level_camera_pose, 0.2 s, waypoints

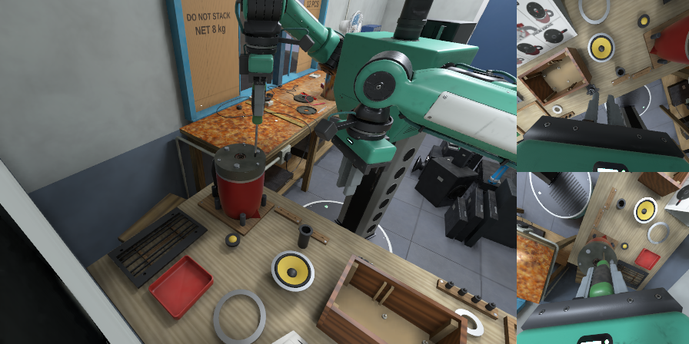R 9 218 539, 0 100 1, -2 1 -100, 29. L 189 305 361, 0 100 0, -26 0 97, 15. Base. Camera 602, 2 61 79, 100 -4 0
R502555385500600501498501400029 L547576340500600500474500597015 B500500500

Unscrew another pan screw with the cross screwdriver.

R502555384500600500455500411000 B500500499
